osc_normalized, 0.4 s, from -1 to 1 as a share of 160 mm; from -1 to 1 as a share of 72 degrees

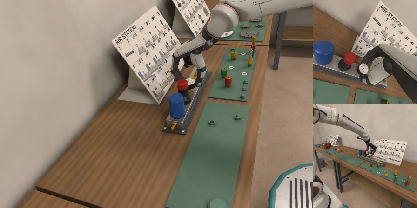R 663 -8 75, 0 0 -100, 98 -18 0, 40, tips 17 36 176, 34 98 178, 9 97 177, -15 61 80, -31 59 73. Base. Camera 396 801 598, 38 -72 -58, -92 -37 -13

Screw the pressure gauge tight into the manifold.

[-0.003, 0.006, 0.005, 0.002, -0.001, -0.099, 0.62, 0.000, 0.003, -0.004, -0.002, -0.004, -0.006, 0.000, 0.000, 0.000, 0.000, 0.000, 0.000, 0.000, 0.000, 0.000, 0.000, 0.000, 0.000]
